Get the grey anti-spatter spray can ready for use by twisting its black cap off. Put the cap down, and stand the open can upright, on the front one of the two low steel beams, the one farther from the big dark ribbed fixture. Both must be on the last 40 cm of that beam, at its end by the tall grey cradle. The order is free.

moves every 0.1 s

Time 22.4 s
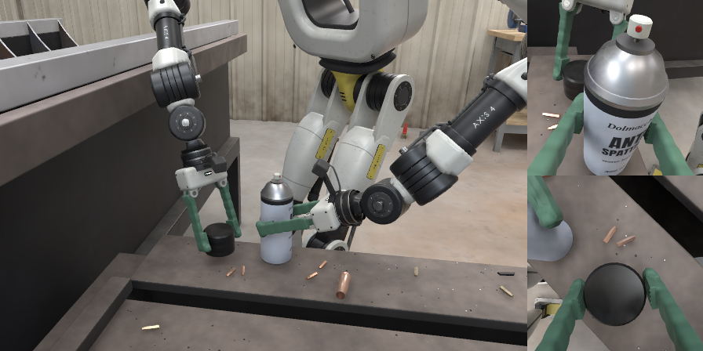C523 R477624449525593475429500429067e442500522 L503612452420541544549500587062e611517419

R500514500
R500508499
R501504500
hold
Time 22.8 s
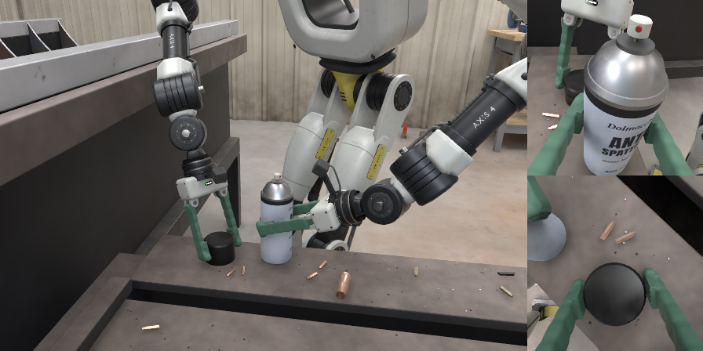C523 R477628449525593474429500430067e447502522 L503612452420541544549500587062e611517419

hold
R500501500500500500525 L499501501500500500538
hold
hold
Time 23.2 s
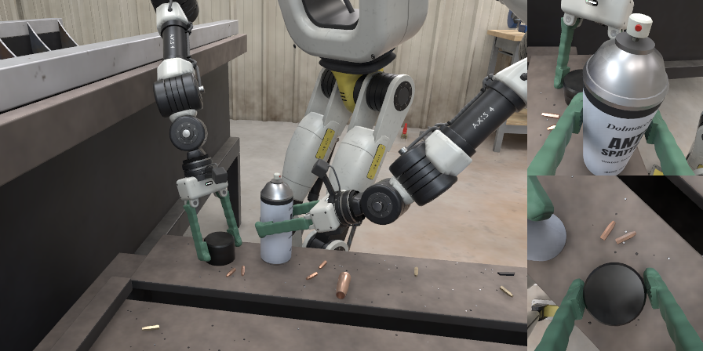C523 R477628449525593474429500430075e447502522 L503612453420541545549500587072e611517419

L500500499
hold
hold
R500498500 L502499499
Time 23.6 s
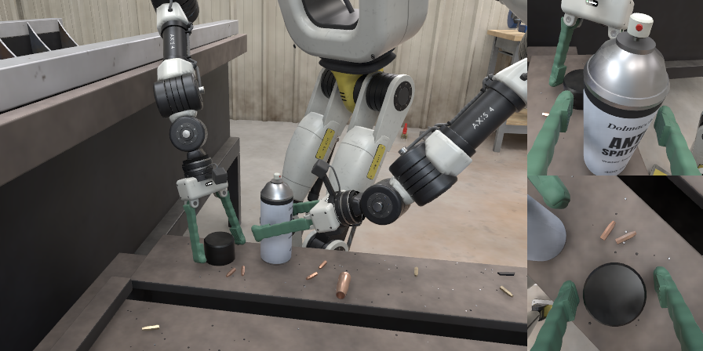C523 R477628449525593474429500430093e447502522 L503612453420541544549500587100e611517419

R500491500 L508495496
R499482500 L515491492
R496473497 L524488487e517482487
R494466493 L529485483
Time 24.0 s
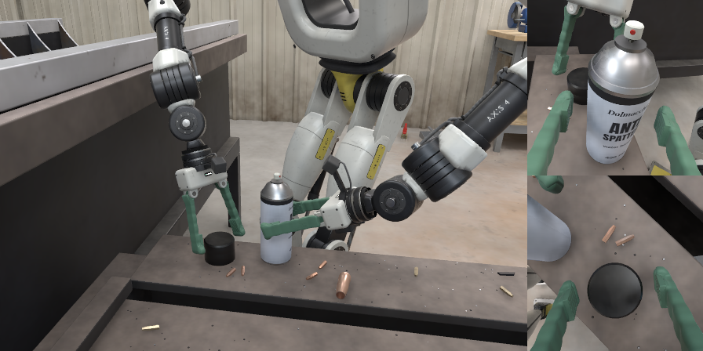C523 R477621448525593474429499430093e440498522 L509608449420541544549500587100e616512416

R491463491 L532483481
R491465490 L532484483
R491471492 L527487485
R494478494 L520490489
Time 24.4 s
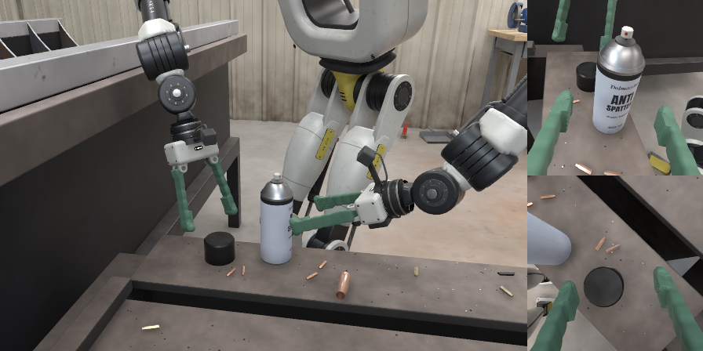C523 R473606445525593474429499430093e432489522 L522602442420541544549500587100e625502411

R497488497 L511494494
R499496498
hold
hold
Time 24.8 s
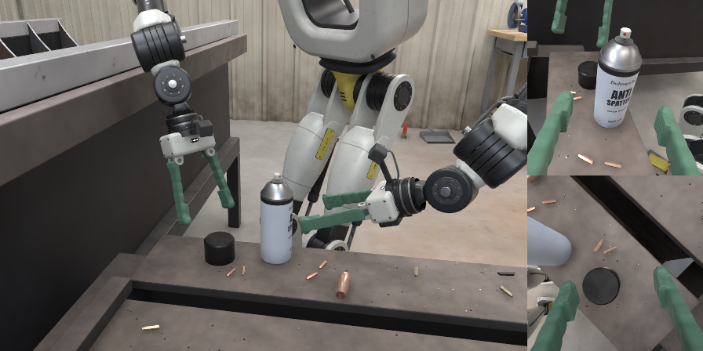C523 R472603444525593474429500430093e431487521 L525600440420541544549500587100e627500410

hold
hold
hold
hold
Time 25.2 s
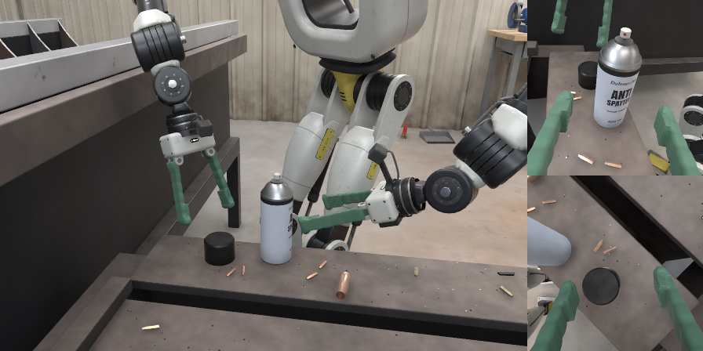C523 R472603444525593474429500430093e431487521 L525600440420541544549500587100e627500410

hold
hold
hold
hold
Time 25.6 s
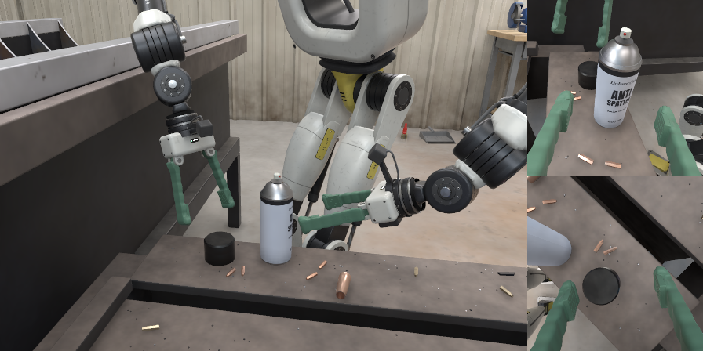C523 R472603444525593474429500430093e431487521 L525600440420541544549500587100e627500410

done
